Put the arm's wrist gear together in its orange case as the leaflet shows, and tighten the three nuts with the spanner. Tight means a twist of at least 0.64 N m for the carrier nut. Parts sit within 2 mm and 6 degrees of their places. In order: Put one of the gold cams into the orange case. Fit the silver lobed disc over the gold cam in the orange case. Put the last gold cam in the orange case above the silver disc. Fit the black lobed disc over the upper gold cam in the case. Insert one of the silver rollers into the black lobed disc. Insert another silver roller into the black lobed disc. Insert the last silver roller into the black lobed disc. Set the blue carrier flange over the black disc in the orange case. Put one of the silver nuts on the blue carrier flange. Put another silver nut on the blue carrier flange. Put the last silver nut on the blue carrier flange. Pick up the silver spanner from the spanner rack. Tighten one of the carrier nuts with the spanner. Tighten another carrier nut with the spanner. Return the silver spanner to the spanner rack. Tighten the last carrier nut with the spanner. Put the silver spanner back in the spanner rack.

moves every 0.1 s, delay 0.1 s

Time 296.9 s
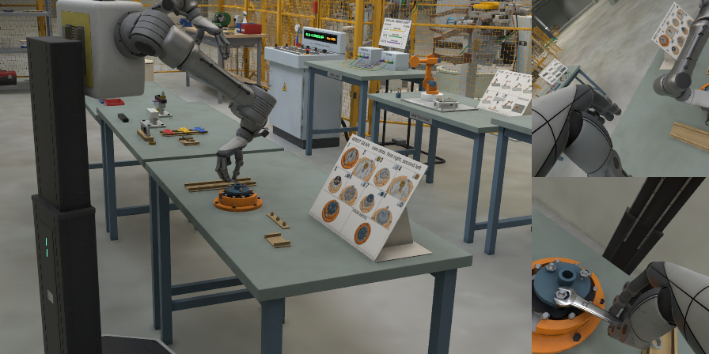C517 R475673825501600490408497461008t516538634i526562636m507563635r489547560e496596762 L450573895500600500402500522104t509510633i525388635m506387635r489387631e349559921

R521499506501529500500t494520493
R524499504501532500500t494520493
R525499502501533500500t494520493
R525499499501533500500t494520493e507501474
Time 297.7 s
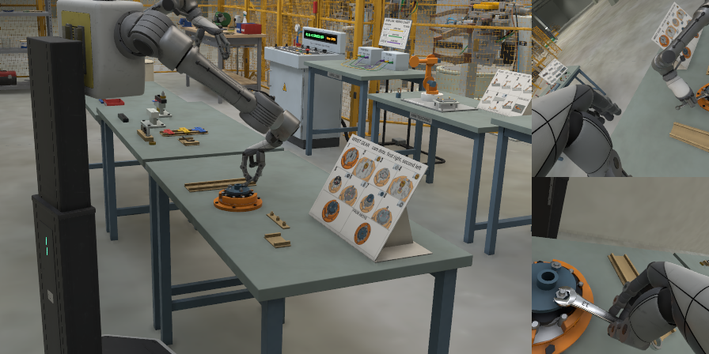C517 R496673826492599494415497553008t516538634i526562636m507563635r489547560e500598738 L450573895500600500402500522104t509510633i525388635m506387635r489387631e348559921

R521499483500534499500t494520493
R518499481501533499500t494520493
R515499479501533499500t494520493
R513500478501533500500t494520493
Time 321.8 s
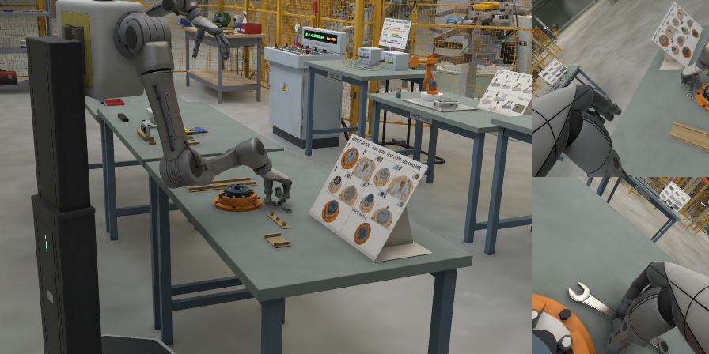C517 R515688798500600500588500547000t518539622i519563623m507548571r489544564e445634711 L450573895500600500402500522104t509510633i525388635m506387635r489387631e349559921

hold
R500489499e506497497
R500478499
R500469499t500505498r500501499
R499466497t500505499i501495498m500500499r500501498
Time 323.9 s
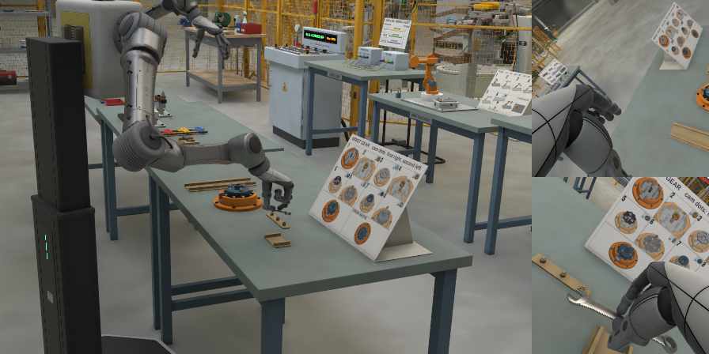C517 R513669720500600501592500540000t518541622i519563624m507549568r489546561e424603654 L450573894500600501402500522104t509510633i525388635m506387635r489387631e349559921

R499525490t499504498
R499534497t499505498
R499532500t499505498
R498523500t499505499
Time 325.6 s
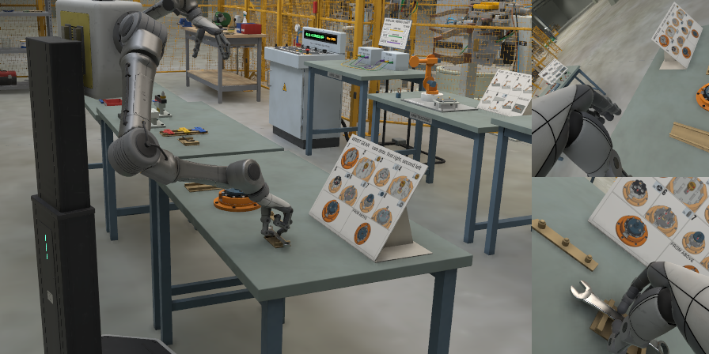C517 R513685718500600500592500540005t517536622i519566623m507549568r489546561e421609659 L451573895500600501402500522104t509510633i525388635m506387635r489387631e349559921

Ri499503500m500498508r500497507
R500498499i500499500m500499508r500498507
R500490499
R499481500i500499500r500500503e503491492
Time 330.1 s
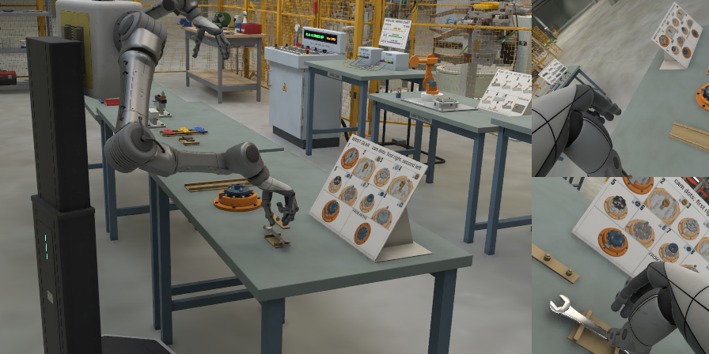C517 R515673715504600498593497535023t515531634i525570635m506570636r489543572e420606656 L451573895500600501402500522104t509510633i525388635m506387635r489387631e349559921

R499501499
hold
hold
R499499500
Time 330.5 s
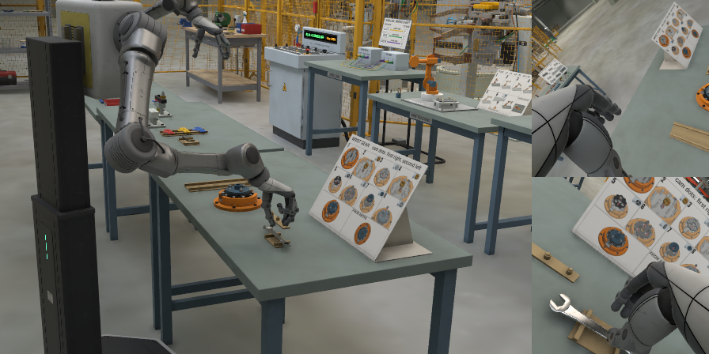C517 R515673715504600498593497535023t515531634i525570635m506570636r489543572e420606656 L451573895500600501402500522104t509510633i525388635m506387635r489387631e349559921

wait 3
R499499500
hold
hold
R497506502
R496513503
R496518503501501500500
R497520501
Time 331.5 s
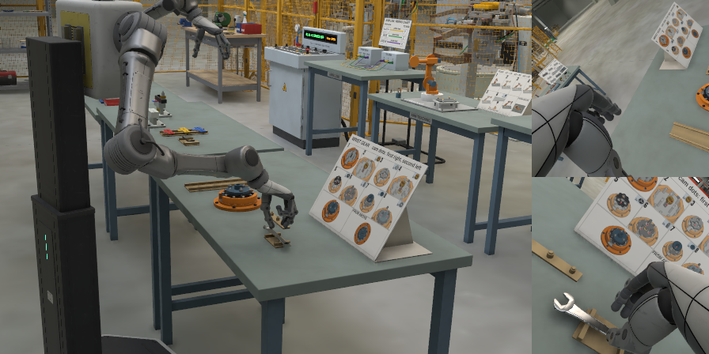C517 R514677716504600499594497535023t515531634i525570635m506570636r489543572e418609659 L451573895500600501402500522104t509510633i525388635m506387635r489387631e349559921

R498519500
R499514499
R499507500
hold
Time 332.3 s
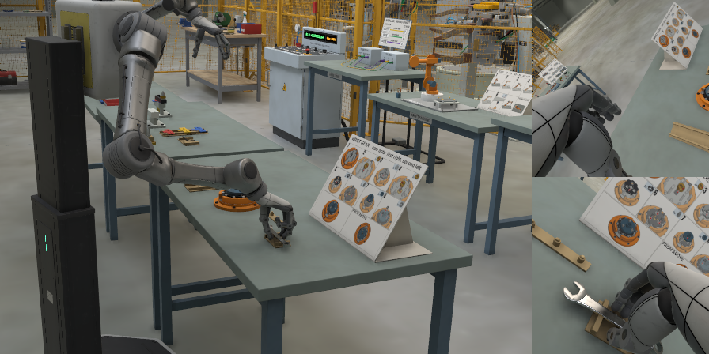C517 R514684717504600499594497535023t515531634i525570635m506570636r489543572e418611661 L450573895500600501402500522104t509510633i525388635m506387635r489387631e349559921

R501496500500498499500
hold
R499499499500500500500
hold
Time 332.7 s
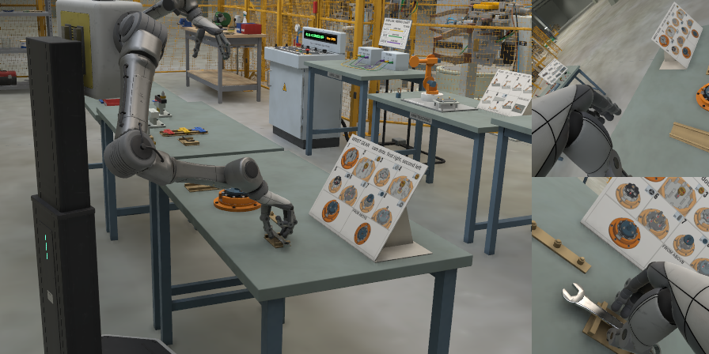C517 R514683717504600499593496537023t515531634i525570635m506570636r489543572e418610661 L451573895500600501402500522104t509510633i525388635m506387635r489387631e349559921

hold
R499500500
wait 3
Rt501503500i500497500m500496500
Rt501505500i500495500m500494500
hold
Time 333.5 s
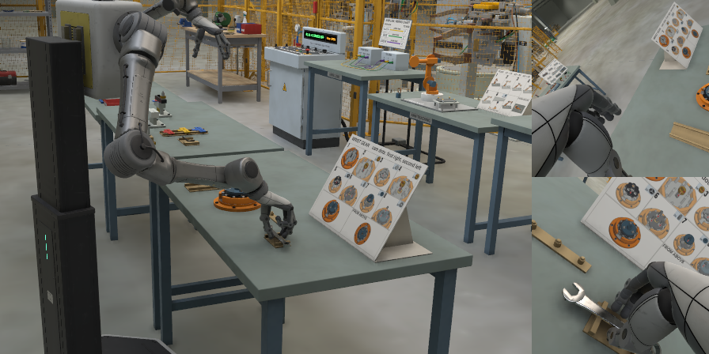C517 R514684717504600499593496537018t516533634i525568635m506567636r489543572e418611661 L451573895500600501402500522104t509510633i525388635m506387635r489387631e349559921

Rt501504500i500495500m500494499
Rt501504500i500495500m500494500
Rt500499500i500495500m500497500
Rm500500499
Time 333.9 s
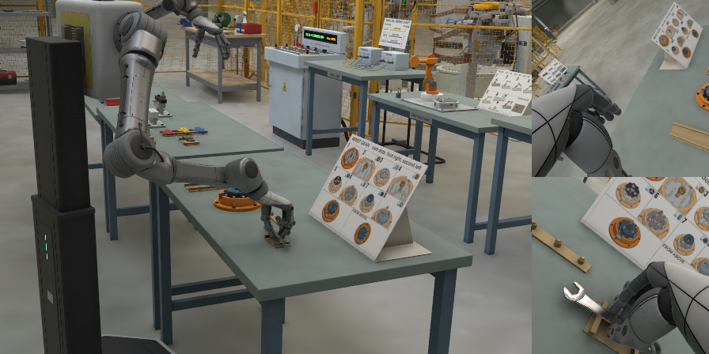C517 R514683717504600499593496537011t516535635i526563636m507562636r489543572e418611661 L451573895500600501402500522104t509510633i525388635m506387635r489387631e349559921

Rt501508498i499497499m500496498r500500499
Rt502518495i499495498m500493497r500500497
Rt503523493i498493497m500490496
Rt502521492i499491496r500500497
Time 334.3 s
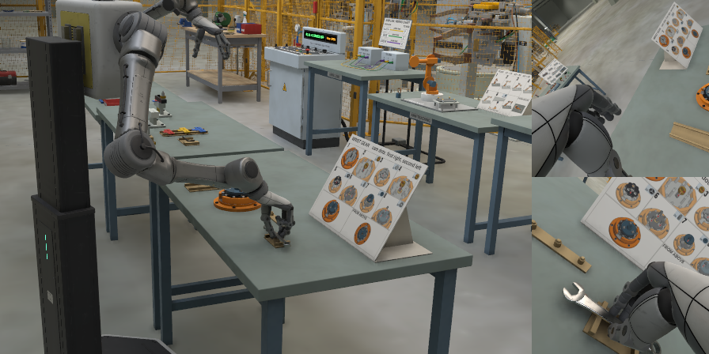C517 R514684717504600499593496537009t516537634i525562636m507562636r489543569e418611661 L451573895500600501402500522104t509510633i525388635m506387635r489387631e349559921

Rt502520493i498490496m499489495r500500497
Rt502520493r500500497
Rt502520493r500500497
Rt502520493r500501497
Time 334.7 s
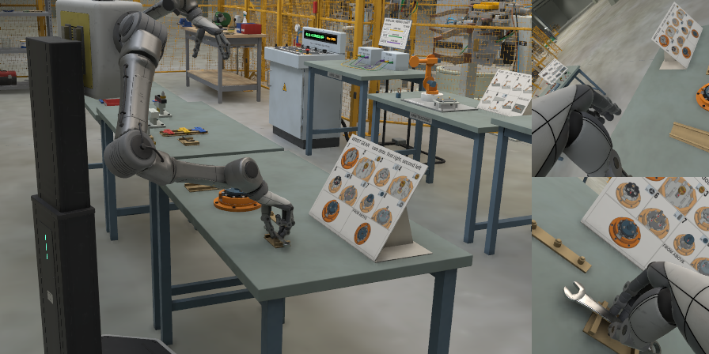C517 R514684717504600499593496537008t516538634i525562635m507562636r489543566e418611661 L451573895500600501402500522104t509510633i525388635m506387635r489387631e349559921

R500494499t502520493r500501497
R500485499t502520493r500501497
R499478500500498500500t502520493r500501497
R497477502500493500500t502520493
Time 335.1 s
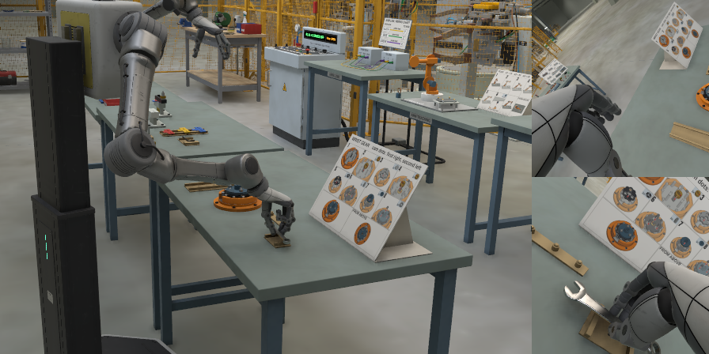C517 R514678717504600499593496538008t516538634i525562635m507562636r489545562e419608658 L451573895500600501402500522104t509510633i525388635m506387635r489387631e349559921

R495479506500487500500t502520493r500501499
R492482512500480500500t502520493r500502499
R488485518500474500500t502520493
R485488522501471500500t502520493e544454478
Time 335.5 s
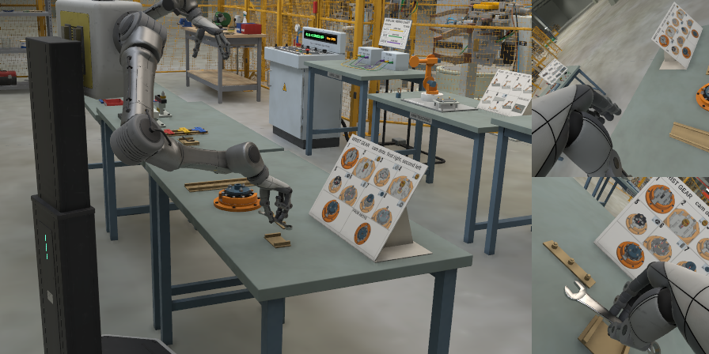C517 R511671722505600499579496562008t516538634i525562635m507562636r489547560e429595649 L451573895500600501402500522104t509510633i525388635m506387635r489387631e349559921

R483490525501469501500t502520493e551453484
R483491525500469501500t502520493m499489494e556454492
R483492526501469501500t502520493
R482493526501469501500t502520493
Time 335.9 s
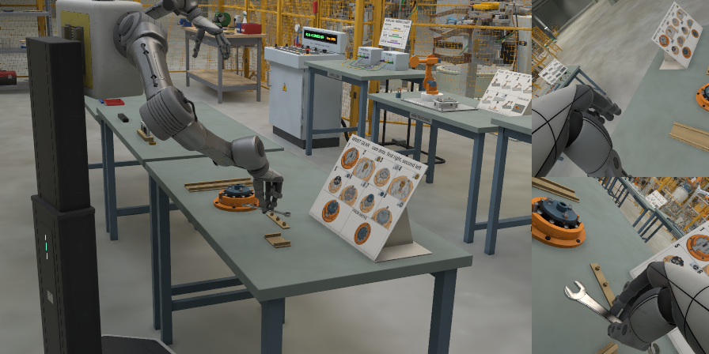C517 R504667733505600502543496590008t516537634i525562635m507561635r489547560e451576645 L451573895500600501402500522104t509510633i525388635m506387635r489387631e349559921

R482494525501469501500t502520493m499489495
R483494525501469501500t502520493
R484494525500469501500t501520493i499490497e563464533
R484495524500470501500t501520493e555471535
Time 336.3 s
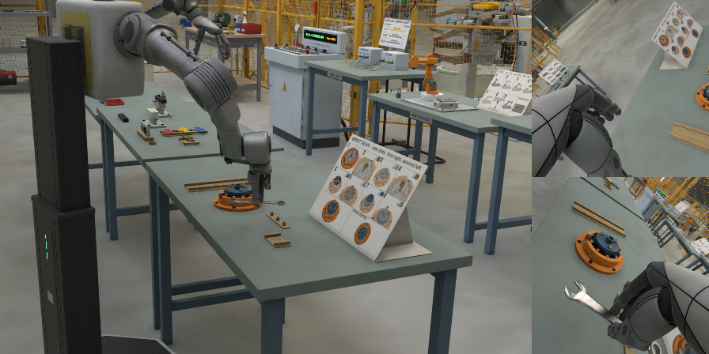C517 R497666746503600504493497600008t516537634i526562636m507561635r489547560e476561654 L451573895500600501402500522104t509510633i525388635m506387635r489387631e349559921

R483495525500470501500t501520493e548480537
R482495525500469501500t501520493
R481494527500468501500t501520493
R481495528500468501500t501520493
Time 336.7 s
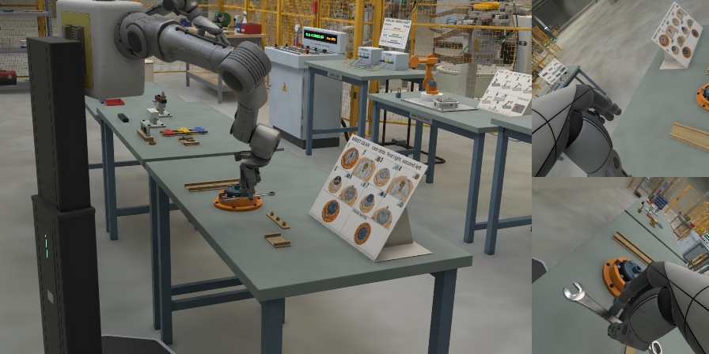C517 R491664755502600505455496589008t516537634i526562636m507561635r489547560e493555668 L451573895500600501402500522104t509510633i525388635m506387635r489387631e349559921

R481496528500469501500t501520493
R482496528499469501500t501520493
R482497528499468500500t501520493
R482498528500469500500t501520493
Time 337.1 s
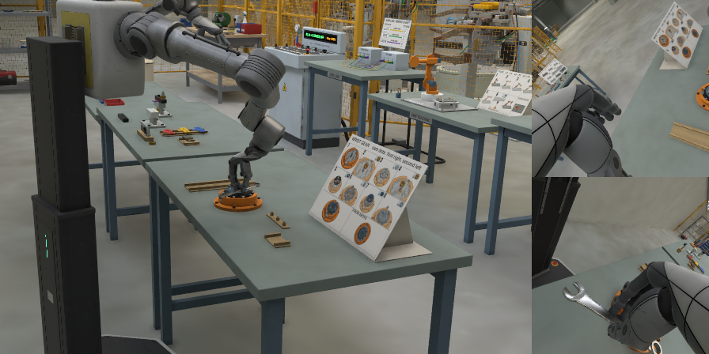C517 R483663767499600505420497559008t516537634i526562636m507561635r489547560e501563681 L451573895500600501402500522104t509510633i525388635m506387635r489387631e349559921

R483498528500469501500t501520493
R483498528499469501500t501520493
R483498528499469500500t501520493
R482499528500469500500t501520493
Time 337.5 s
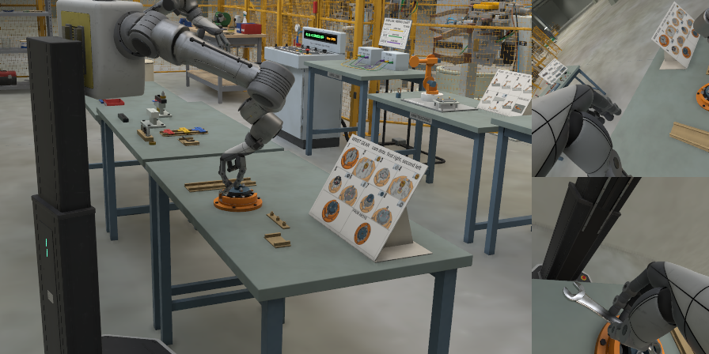C517 R476663778497600504402496518008t516537634i526562636m507561635r489547560e508572699 L451573895500600501402500522104t509510633i525388635m506387635r489387631e349559921

R482499528500469500500t501520493
R482499528500469499500t501520493e509512560
R482499527499469499500t501520493
R483499527499469500500t501520493
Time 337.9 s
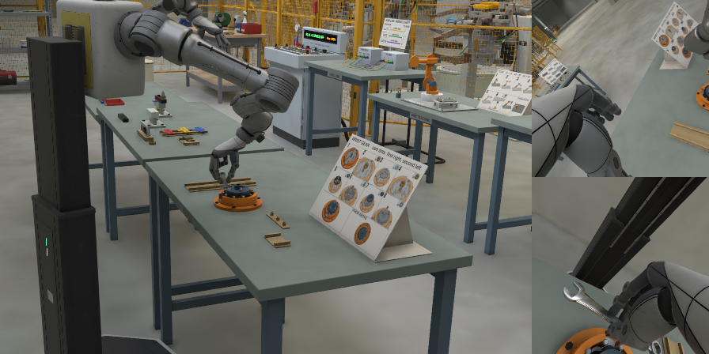C517 R469663790496600502404497472008t516537634i526562636m507561635r489547560e511578723 L451573895500600501402500522104t509510633i525388635m506387635r489387631e349559921

R483500527500469500500t501520493
R482501527500469499500t501520493
R482501526500470499500t501520493
R483501526500470499500t501520493
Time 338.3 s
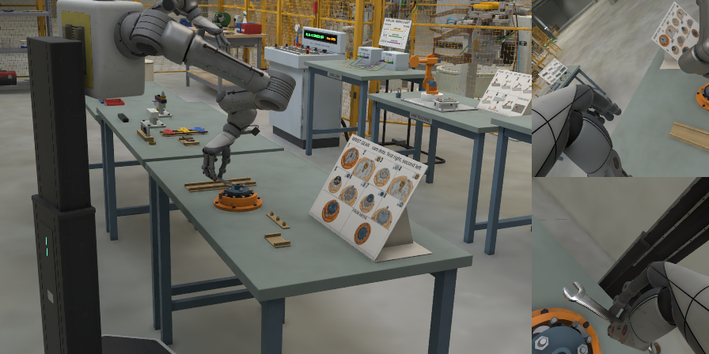C517 R462664802495600500427496432008t516537634i526562636m507561635r489547560e509582748 L450573895500600501402500522104t509510633i525388635m506387635r489387631e349559921

R483502525500472500500t501520493e486498557
R484503522500476500500t501520493e485495552
R487504519500483499500t501520493i498490496
R490506514t501520493
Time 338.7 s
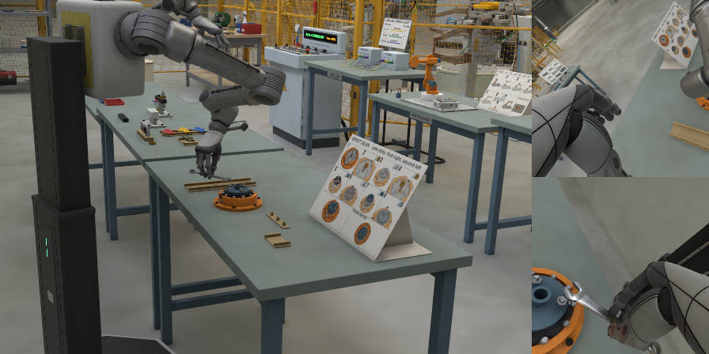C517 R455666812496600498455496411008t516537634i526562636m507561635r489547560e502581769 L450573895500600500402500522104t509510633i525388635m506387635r489387631e349558921

R494510508t501520493
R498514502t501520493
R499513499t501520493
Rt501520493
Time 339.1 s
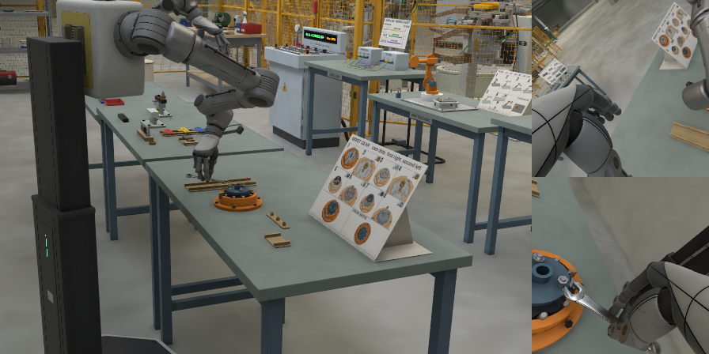C517 R454671815496600498456496410008t516537634i526562635m507561635r489547560e499585772 L450573895500600501402500522104t509510633i525388635m506387635r489387631e349559921

R500500499t501520493
Rt501520493
Rt501520493
Rt501520493
Rt501520493
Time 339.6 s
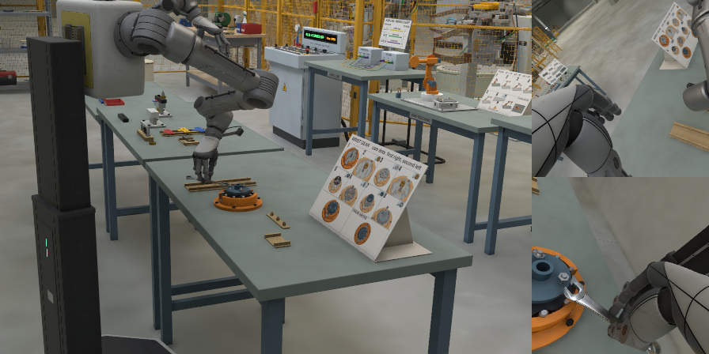C517 R454671815496600498456497410008t516537634i526562635m507561635r489547560e499585772 L450573895500600500402500522104t509510633i525388635m506387635r489387631e349559921

R500499497t501520493
Rt501520493
R500499498t501520493
Rt501520493
Rt501520493
R501500499t501520493
R502500497t501520493
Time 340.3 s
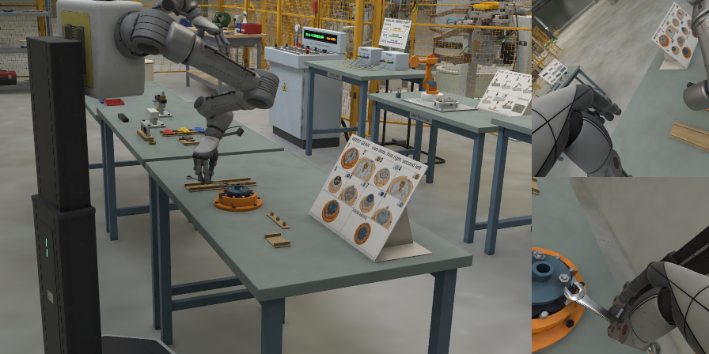C517 R454671814496600498456497410008t516537634i526562635m507561635r489547560e499585771 L450573895500600500402500522104t509510633i525388635m506387635r489387631e349559921

R504499494500501500500t501520493
R506499493t501520493
R506499493t501520493
R506500493500500499500t501520493
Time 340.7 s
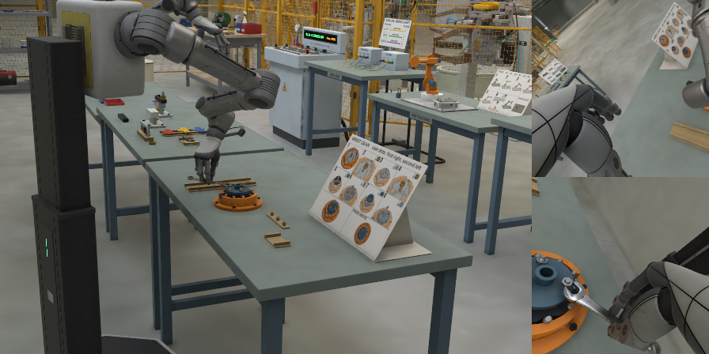C517 R456672813496600498455496411008t516537634i526562635m507561635r489547560e501585769 L450573895500600500402500522104t509510633i525388635m506387635r489387631e349559921

R505500495500501499500t501520493
R504499500500506500500t501520493
R505499505500513500500t501520493
R508499509500519500500t501520493
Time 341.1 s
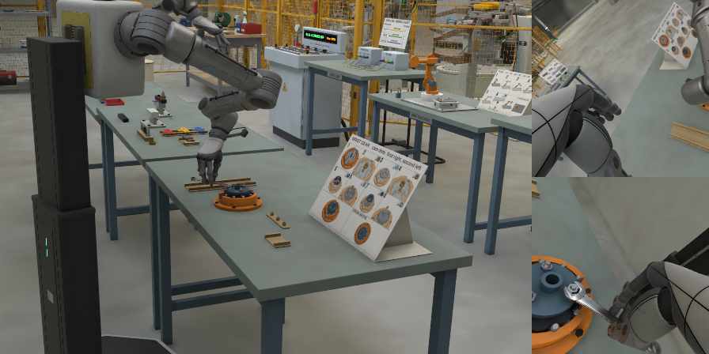C517 R458672812497600498449497414008t516537634i526562635m507561635r489547560e502585767 L450573895500600500402500522104t509510633i525388635m506387635r489387631e349559921

R511499511500524500500t501520493
R513499511501527500500t501520493
R515499510501529500500t501520493e506500484
R517500509500529500500t501520493e506499484
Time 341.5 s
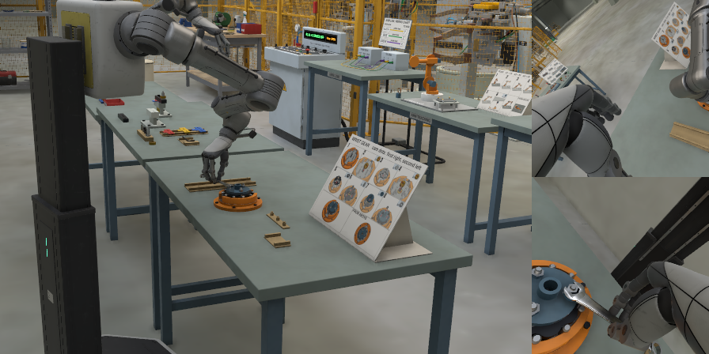C517 R463672818497600499422497438008t516537634i526562635m507561635r489547560e504585761 L450573895500600500402500522104t509510633i525388635m506387635r489387631e349559921

R516499507501526500500t501520493
R514499504501522500500t501520493
R510498502501516500500t501520493
R504499504t501520493
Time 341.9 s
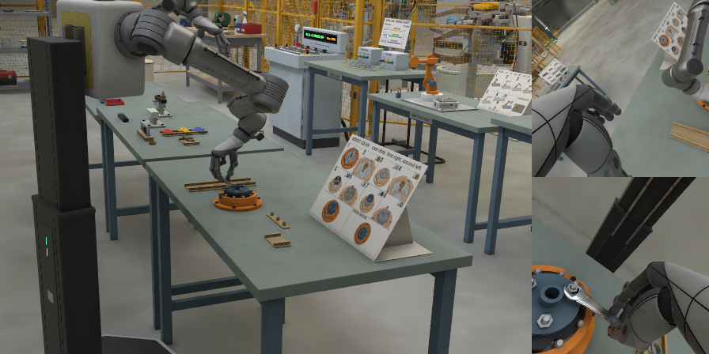C517 R470672821496600500405497470008t516537634i526562635m507561635r489547560e506586753 L450573895500600500402500522104t509510633i525388635m506387635r489387631e348559921

R501499506t501520493
R499499510500499500500t501520493
R497498511500497500500t501520493
R490494506501489500500t501520493
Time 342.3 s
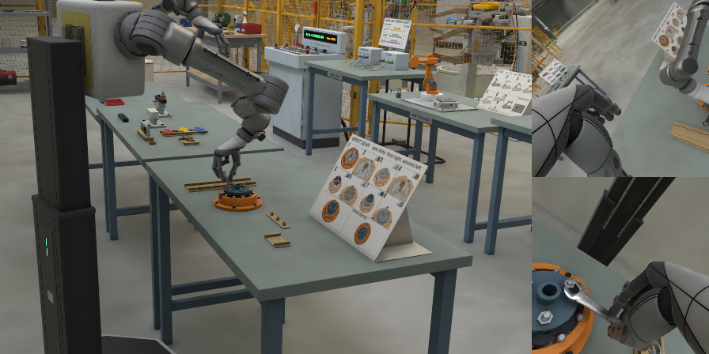C517 R470672824496600501404496473008t516537634i526562635m507561635r489547560e504586757 L450573895500600500402500522104t509510633i525388635m506387635r489387631e349559921

R482492499501479500500t501520493
R474494491500469500500t501520493
R471497484500463499500t501520493e491496528
R471499477500460499500t501520493e491496526
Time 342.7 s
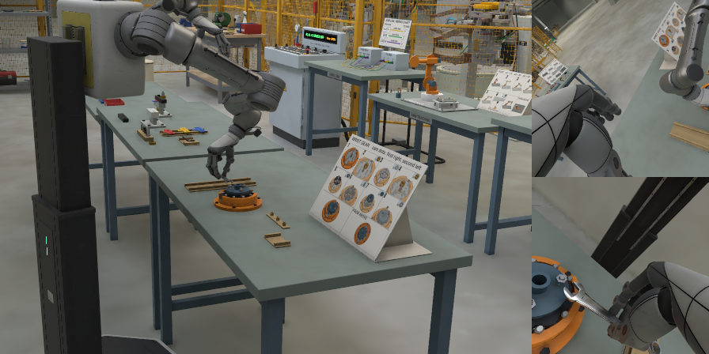C517 R462670823496600500420497441008t516537634i526562635m507561635r489547560e502585766 L450573895500600500402500522104t509510633i525388635m506387635r489387631e349558921

R475499474499460500500t501520493e492497522
R479499470499460500500t501520493e493498518
R484500467499459499500t501520493e494497514
R488500464500459499500t501520493e496496511
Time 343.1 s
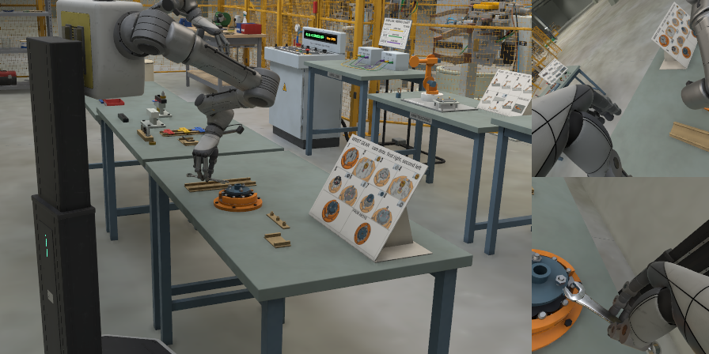C517 R452670812497600498467497406008t516537634i526562635m507561635r489547560e499583773 L450573895500600500402500522104t509510633i525388635m506387635r489387631e349559921

R493499463499460500500t501520493
R499498463499460500500t501520493
R504499464499460500500t501520493
R508501466500462499500t501520493
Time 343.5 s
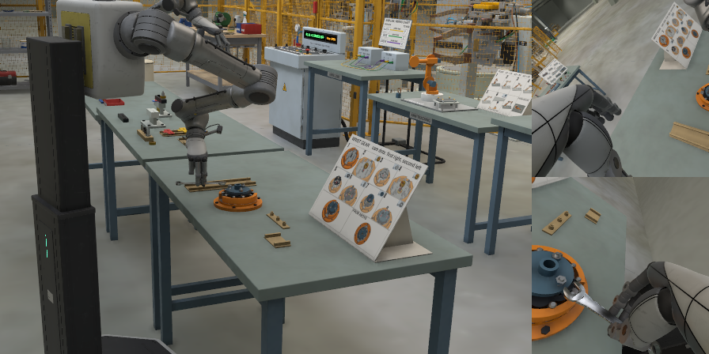C517 R450670797499600497527498404008t516537634i526562635m507561635r489547560e500581775 L450573895500600500402500522104t509510633i525388635m506387635r489387631e349559921

R512503470500465499500t501520493
R514503478499472499500t501520493
R515503485499479500500t501520493
R509502492500488500500t501520493m499488494
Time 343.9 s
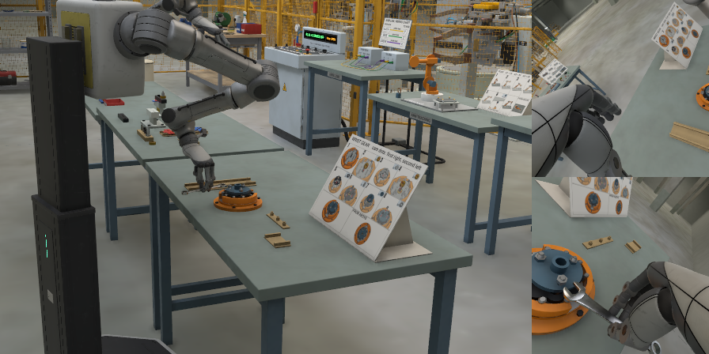C517 R456671786501600496571497429008t516537634i526562635m507561635r489547560e502577775 L450573895500600500402500522104t509510633i525388635m506387635r489387631e349559921

Rt501520493
Rt501520493
Rt501520493
R500500499t501520493
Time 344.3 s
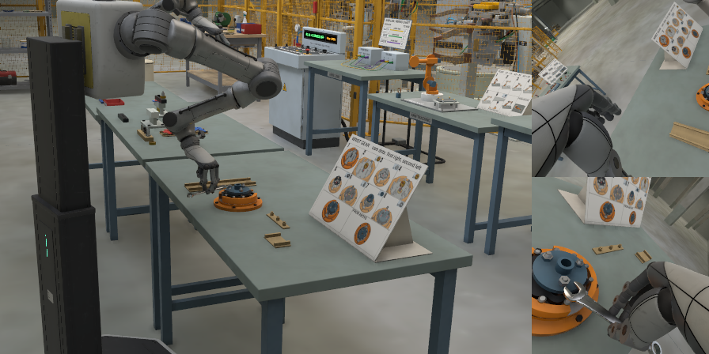C517 R457671786501600497573497432008t516537634i526562635m506561635r489547560e502577775 L450573895500600500402500522104t509510633i525388635m506387635r489387631e349559921

R502500500t501520493
R503500501500501499500t501520493
R504500503t501520493
R506499503t501520493
